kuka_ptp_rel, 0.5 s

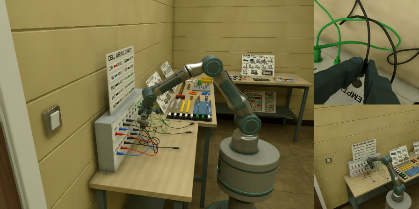R joints -19 30 93 -26 50 24, 641 125 89, 27 -26 -93, -15 94 -31, 8. Torso joints 28. Base. Camera 125 1365 716, 30 -89 -34, -95 -32 0

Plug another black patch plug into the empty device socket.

PTP_REL {A1 0.29, A2 2.00, A3 -3.25, A4 0.47, A5 1.01, A6 -0.98}
GRIP(7.2)
